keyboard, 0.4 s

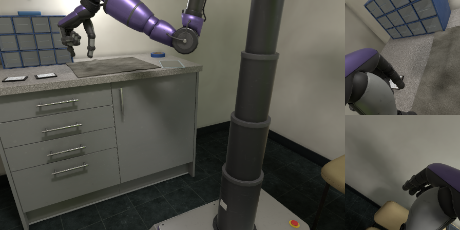R 840 -98 1248, 0 100 0, 89 0 46, 168, tips 26 -18 216, 37 182 218, 7 183 219, -22 184 213, -49 181 180. L -479 198 1307, -1 100 0, 97 1 -25, 46, tips 27 -32 217, 26 -132 219, 11 -76 130, -17 -70 116, -37 -68 104. Camera 1231, 0 39 92, 100 0 0

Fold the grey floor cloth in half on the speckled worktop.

L> a1 f13 s3 x2 thumb 0 -2 0 index -1 2 1
